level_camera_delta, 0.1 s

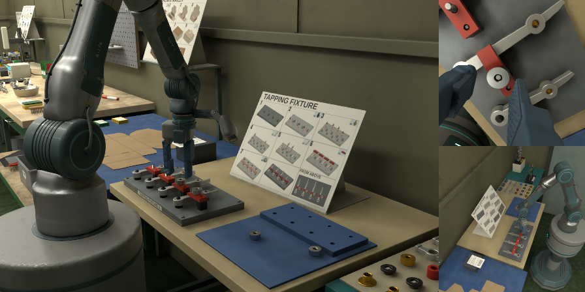R -106 469 1345, 0 100 0, 96 0 -28, 40. Base. Camera 560, -1 28 96, 100 3 0

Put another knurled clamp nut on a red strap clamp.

R514493480500471500500 B500500500
